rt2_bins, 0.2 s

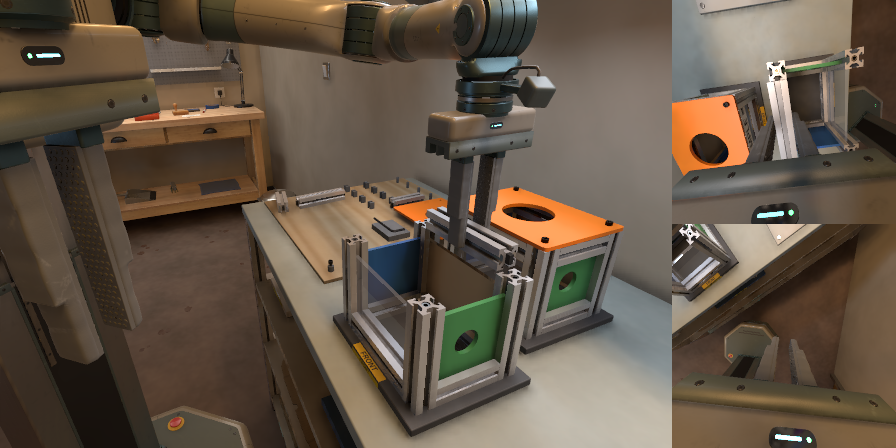R 466 -281 273, 0 0 -100, 0 -100 0, 20. L 686 97 186, 0 0 -100, -75 -66 0, 29. Base. Camera 671 -416 422, -30 86 -41, 95 32 -3

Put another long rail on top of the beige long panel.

0 128 128 128 128 128 128 216 128 128 124 128 128 128 219 128 128 128
